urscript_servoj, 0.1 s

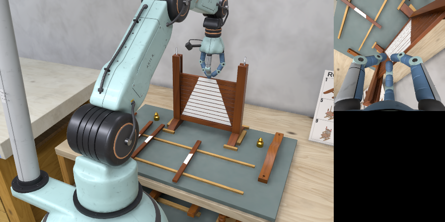R joints 3 40 63 1 73 -10, 606 -26 301, -5 1 -100, 99 12 -5, 10, tips 0 -15 144, 10 6 143, -11 6 143. Torso joints 302. Base. Camera -459 -393 787, 77 40 -50, 45 -89 -3
servoj([0.0452, 0.7043, 1.1044, 0.0100, 1.2797, -0.1660])
rq_move(236)
set_thumb([0.000, -0.015, 0.144])
set_index([0.010, 0.006, 0.143])
set_middle([-0.011, 0.006, 0.143])
set_torso([0.302])
set_base([0.000, 0.000, 0.0000])

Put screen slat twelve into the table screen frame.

servoj([0.0424, 0.5938, 1.3989, 0.0078, 1.0960, -0.3821])
rq_move(210)
set_thumb([0.000, -0.020, 0.146])
set_index([0.018, 0.010, 0.146])
set_middle([-0.018, 0.011, 0.146])
